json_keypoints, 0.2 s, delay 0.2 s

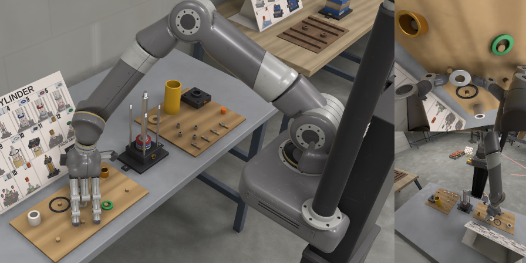R 600 305 8, 7 16 -98, -87 50 2, 49, tips 0 -37 159, 30 122 159, 0 35 162, -30 125 157. Base. Camera -253 967 1101, 44 -65 -62, -78 -62 10
{"arm": {"points": [591.3, 285.6, 125.7, 630.3, 287.3, 7.0, 570.1, 322.0, 8.1], "thumb": [0.0, -37.4, 159.5], "index": [30.3, 122.2, 159.3], "middle": [0.0, 35.3, 161.7], "ring": [-30.3, 124.7, 156.9]}, "base": [0.0, 0.0, 0.000]}

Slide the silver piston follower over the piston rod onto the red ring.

{"arm": {"points": [591.3, 285.6, 124.8, 626.7, 289.4, 6.1, 573.1, 320.3, 7.3], "thumb": [0.0, -36.5, 159.3], "index": [30.3, 124.3, 157.2], "middle": [0.0, 30.5, 159.5], "ring": [-30.3, 125.5, 156.1]}}
